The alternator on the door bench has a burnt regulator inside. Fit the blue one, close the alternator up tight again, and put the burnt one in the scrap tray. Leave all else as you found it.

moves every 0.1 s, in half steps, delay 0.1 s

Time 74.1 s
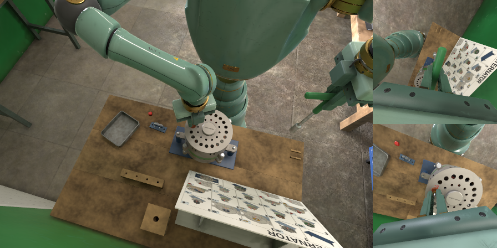C566 R506653318500600500592500540009e443580349 L579604306497600498498498400014e648571318

R500500500502390499500
R498500501502390499500
R499500503500392500500
R501500502500390500500
R501500502500390500500
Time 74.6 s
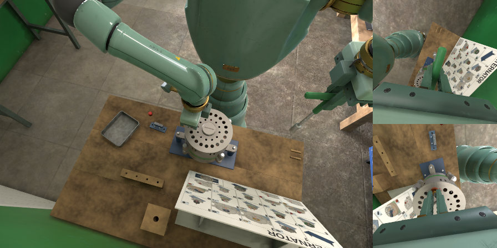C566 R507653318499600500517500599009e445574348 L579604306497600498498498400014e648571318

R501500502500390500500
R501500502500390500500
R500500500500390500500
R500500500500390500500
R500500500500390500500
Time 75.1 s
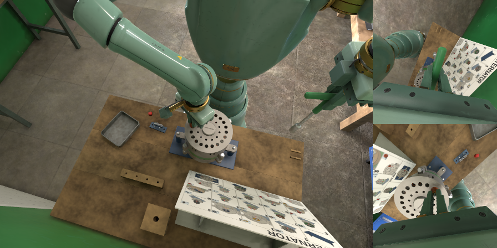C566 R507653319499600499427500568009e447569347 L579604306497600498498498400014e648571318

R500500500500390500500
R500500500500392500500
R500500500500390500500
R502500499500390500500
R500500500501396502500
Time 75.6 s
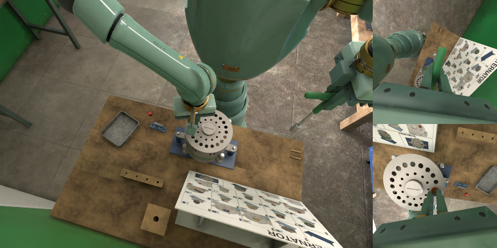C566 R506653320500600499403500476009e448566347 L579604306497600498498498400014e648571318

R500500500501436502500
R500500500500474500500
hold
hold
hold
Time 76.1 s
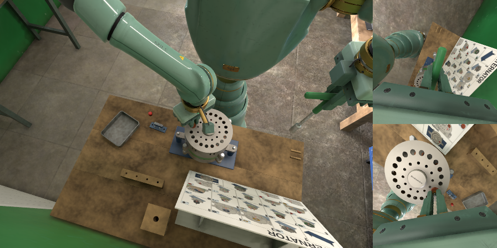C566 R506653320500600499420500440009e450564347 L579604306497600498498498400014e648571318

R500498500
R500496500
R498492501
R499490503
hold
R501496502
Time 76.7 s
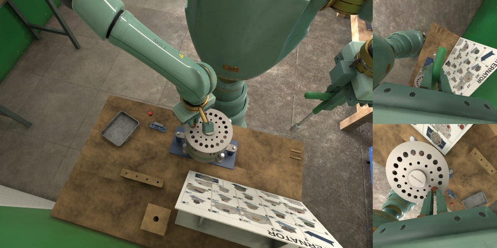C566 R506652320500600499420500440009e449563348 L579604306497600498498498400014e648571318

hold
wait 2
R501490502
R497480502500502500500
R477472498500510500500
R455474496500520500500
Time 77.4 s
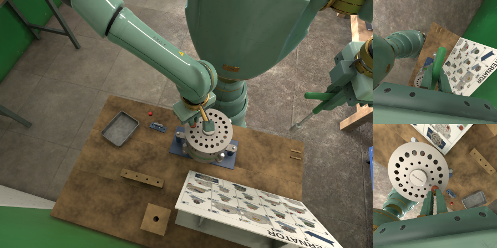C566 R505650320500600499419500441009e449562348 L579604306497600498498498400014e648571318

R435500491500530500500
R426534488500536500500
R425556486500538500500
R428566487498540501500
R430572487498540501500
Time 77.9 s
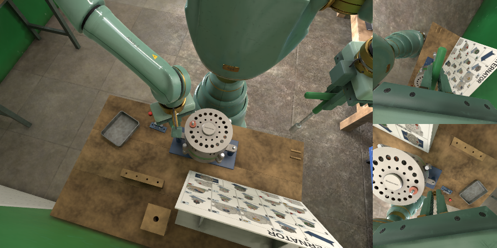C566 R490653317501600499407500464009e439565354 L579604306497600498498498400014e648571318

R430574487500540500500
R432574486500540500500
R434572485498540501500
R434574485498540501500
R435574487498538501500
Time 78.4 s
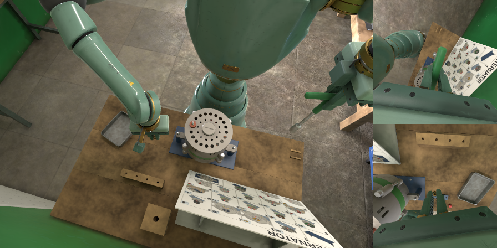C566 R472673313500600500400500500009e433578357 L579604306497600498498498400014e648571318

R430574487498538501500e485564514
R430574487498538501500e490566514
R436574489500536500500
R451570491498528501500
R472558497498516501500
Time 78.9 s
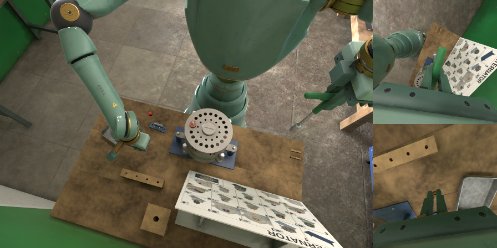C566 R455692309500600500406500533009e430593360 L579603306497600498498498400014e648571318

R492542498
R501524497
R502514499
hold
R503502501
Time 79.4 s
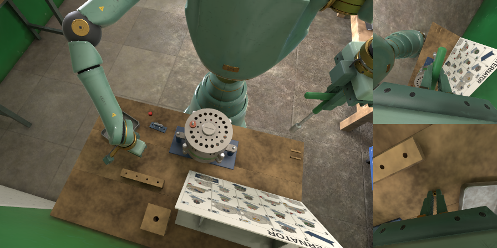C566 R451702309499600500408500540009e433601359 L579604306497600498498498400014e648571318

hold
hold
R501500502
R501498502500500500514
R501498502500500500511
hold
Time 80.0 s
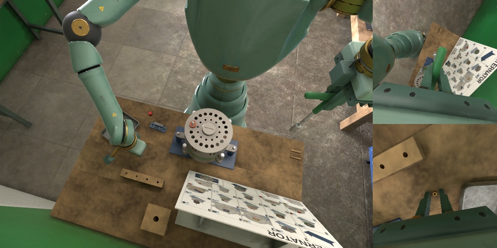C566 R452703309499600499408499540021e432601359 L579604306497600498498498400014e648571318

hold
R500496500
R502480499
R506458501500500500513
R519434504
R536420508
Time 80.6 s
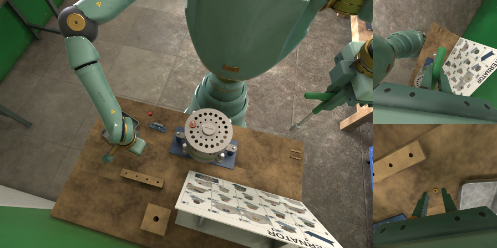C566 R452697309499600499408499540033e431598360 L579604306497600498498498400014e648571318

R552414512
R566414515
R573414518
R576414518
R576414516
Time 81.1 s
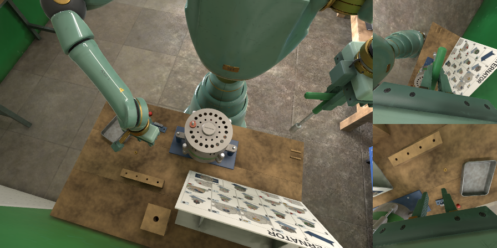C566 R468675312499600499408499540033e429584360 L579604306497600498498498400014e648571318

R575416514
R576418516
R581420515
R583430516
R585440515
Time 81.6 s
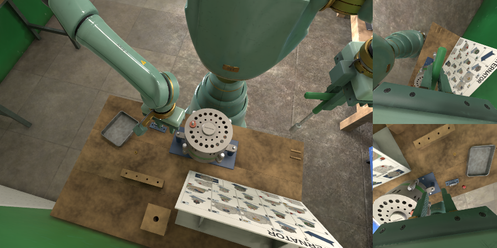C566 R488653316499600499408499540033e434571357 L579604306497600498498498400014e648571318

R588460515
R582482514
R556498510
R524506504
hold
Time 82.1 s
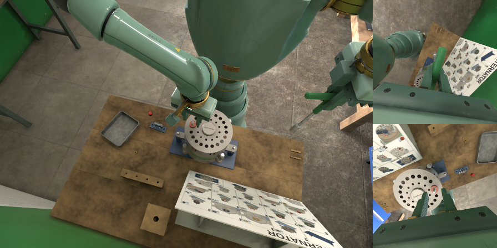C566 R506647319499600499408499540033e445566349 L579604306497600498498498400014e648571318

R499504503
hold
R500500500
hold
hold
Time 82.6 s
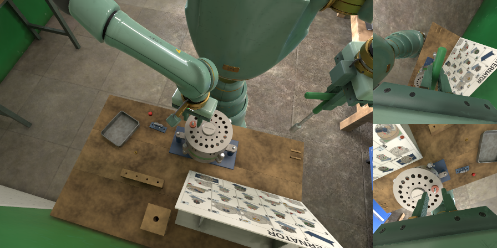C566 R506648319499600499408499540033e446567349 L579604306497600498498498400014e648571318

hold
R502508503
R502518503
R500526504
R498528501
R498526501
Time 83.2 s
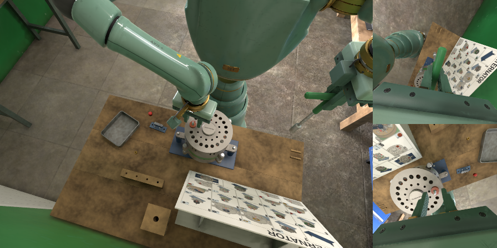C566 R506652319499600500408499540033e446569348 L579604306497600498498498400014e648571318

R500520500
R503512501
R501508502
hold
hold
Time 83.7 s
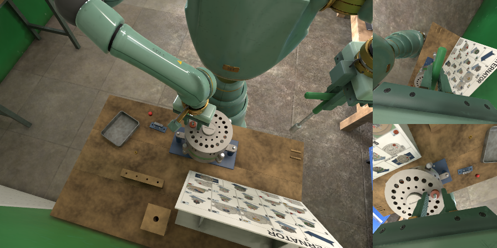C566 R506656319499600499408499540033e447572347 L579604306497600498498498400014e648571318

R501500502499500498480
hold
hold
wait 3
R500490500500500500490
R500478500
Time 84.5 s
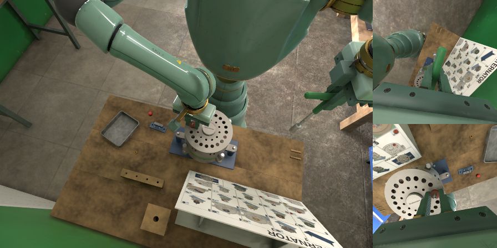C566 R507656319500600499408500540021e446573347 L579604306497600498498498400014e648571318

R501464502
R496456505
R476460518500502500500
R450474534501504502500
R432506546501506502500
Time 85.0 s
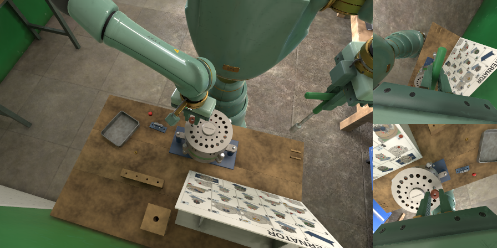C566 R505648320500600499408500540020e443567350 L579604306497600498498498400014e648571318

R423536551500506500500
R425558550500506500500
R427566546501506502500
R431570544501508502500
R431570544500506500500
